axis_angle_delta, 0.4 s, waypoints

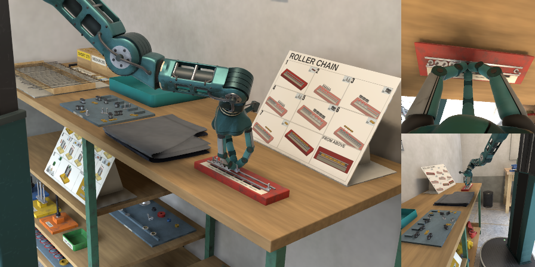R 284 -460 49, 17 -7 -98, -71 -70 -7, 3, tips 0 -11 152, 7 4 152, -9 5 153. Base. Camera -834 -967 551, 83 45 -33, 49 -87 3

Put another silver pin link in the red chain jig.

position: -0.1 0.1 -0.7; rotation: -0.46 -0.88 -0.05 0.5; gripper: 0.0; thumb: 0.0 0.1 -0.1; index: 0.0 0.0 0.0; middle: 0.2 -0.2 -0.1
base: 0.0 0.0 0.0
